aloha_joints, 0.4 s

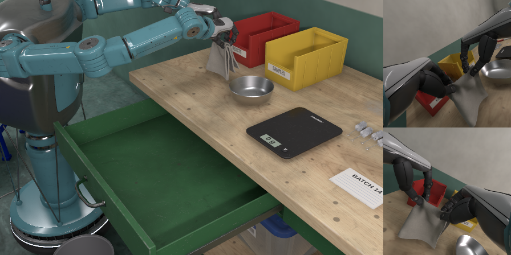R joints 112 12 -78 44 115 -47 -13, 742 7 290, 9 49 -87, 72 57 40, 5, tips 14 38 125, 21 56 127, 4 59 125. L joints 110 23 -77 92 37 -81 88, 703 70 290, 45 -19 -87, -87 -30 -39, 4, tips 17 -36 125, 20 -53 126, 4 -56 124. Torso joints 162. Camera 928 -1336 846, -19 82 -55, 98 20 -4
[1.923, 0.404, -1.337, 1.609, 0.638, -1.421, 1.537, 0.04, 0.017, -0.036, 0.125, 0.020, -0.053, 0.126, 0.004, -0.056, 0.124, 1.955, 0.214, -1.365, 0.768, 1.999, -0.818, -0.227, 0.05, 0.014, 0.038, 0.125, 0.021, 0.056, 0.127, 0.004, 0.059, 0.125, 0.162]

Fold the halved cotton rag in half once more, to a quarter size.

[1.919, 0.409, -1.334, 1.611, 0.632, -1.410, 1.535, 0.00, 0.016, -0.054, 0.118, 0.020, -0.039, 0.121, 0.004, -0.055, 0.123, 1.956, 0.211, -1.365, 0.764, 1.995, -0.812, -0.226, 0.00, 0.017, 0.056, 0.118, 0.020, 0.041, 0.120, 0.004, 0.055, 0.123, 0.162]
